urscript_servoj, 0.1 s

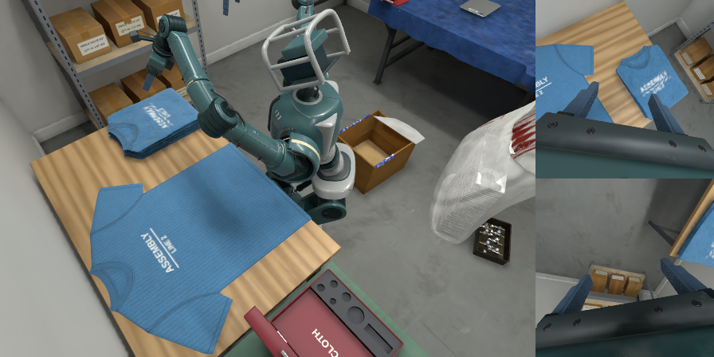R joints -9 134 22 67 -52 103 -172, 408 -484 1166, 17 -4 -98, 20 98 0, 110. L joints 139 16 -101 68 -75 92 -126, 537 93 1197, 54 5 -84, 10 -100 1, 81. Torso joints 252. Base. Camera 6 935 1871, 10 -60 -80, -99 -17 0
servoj([-0.1518, 2.3421, 0.3793, 1.1624, -0.9160, 1.7948, -3.0030]) # right
rq_move(0) # right
servoj([2.4272, 0.2873, -1.7687, 1.1784, -1.3091, 1.6072, -2.1916]) # left
rq_move(68) # left
set_torso([0.252])
set_base([0.000, 0.000, 0.0000])

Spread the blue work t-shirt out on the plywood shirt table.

servoj([2.4019, 0.3955, -1.8058, 1.2944, -1.3570, 1.5742, -2.1394]) # left
rq_move(138) # left
set_base([0.000, 0.000, 0.0003])
